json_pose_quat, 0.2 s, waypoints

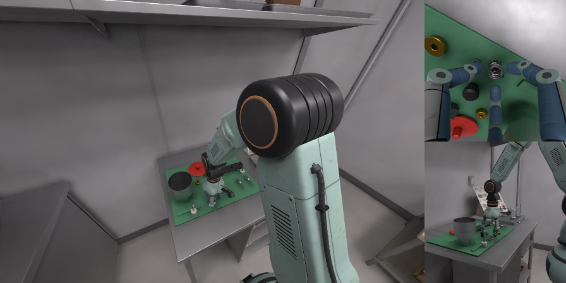R 371 -21 51, 0 0 -100, 14 99 0, 38, tips 0 -27 146, 23 14 146, -23 14 146. Base. Camera 48 167 665, 70 -39 -60, -49 -87 0
{"arm": {"position": [0.371, -0.021, 0.051], "rotation": [0.000, 0.071, 0.997, -0.001], "gripper": 0.038, "thumb": [0.000, -0.027, 0.146], "index": [0.023, 0.014, 0.146], "middle": [-0.023, 0.014, 0.146]}, "base": [0.000, 0.000, 0.000]}

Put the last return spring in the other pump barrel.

{"arm": {"position": [0.371, -0.021, 0.045]}}
